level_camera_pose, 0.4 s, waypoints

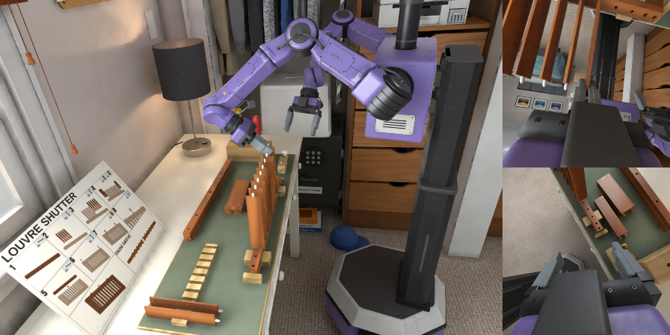R 135 544 1180, -33 77 -55, -85 1 52, 94. L 11 516 986, 75 65 -16, 20 1 98, 7. Base. Camera 746, -4 50 86, 100 9 0
R534636545467577445415501552094 L503629497575565484520501598007 B500500500

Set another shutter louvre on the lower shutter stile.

L503632497575564484520501598000
